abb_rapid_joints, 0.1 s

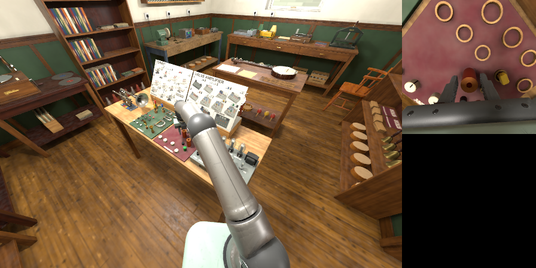R joints -32 60 -9 57 8 58 6, 664 327 57, 8 2 -100, 31 -95 0, 43. Torso joints 505. Head 5 46. Camera 13 156 718, 70 6 -72, 8 -100 0
MoveAbsJ [-32.0,60.4,-8.7,57.3,7.6,57.8,6.2], vmax, fine, tool0;
g_MoveTo 42.6;
Set_torso [504.7];
Set_head [4.5,45.8];

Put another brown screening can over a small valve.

MoveAbsJ [-32.0,60.4,-8.7,57.4,7.6,57.8,6.2], vmax, fine, tool0;
g_MoveTo 34.6;
Set_head [4.4,45.8];
